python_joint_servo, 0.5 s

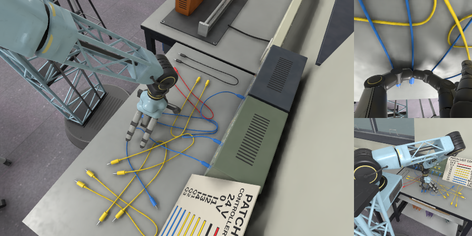R joints 48 86 43 100 -91 55 141, 586 -170 11, -18 -14 -97, -1 -99 14, 0, tips 0 -12 159, 30 119 162, 0 7 161, -30 119 162. Torso joints 858. Camera 811 -469 712, -15 44 -89, 93 37 3
arm.servo_j([0.840, 1.499, 0.743, 1.754, -1.589, 0.965, 2.465])
arm.gripper.move(0.000)
arm.move_thumb(0.000, -0.012, 0.159)
arm.move_index(0.030, 0.119, 0.162)
arm.move_middle(0.000, 0.007, 0.161)
arm.move_ring(-0.030, 0.119, 0.162)
torso.move(0.858)

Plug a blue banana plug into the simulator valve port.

arm.servo_j([0.845, 1.466, 0.752, 1.779, -1.567, 0.971, 2.463])
arm.move_thumb(0.000, -0.004, 0.154)
arm.move_index(0.030, 0.104, 0.172)
arm.move_middle(0.000, -0.006, 0.154)
arm.move_ring(-0.030, 0.104, 0.172)
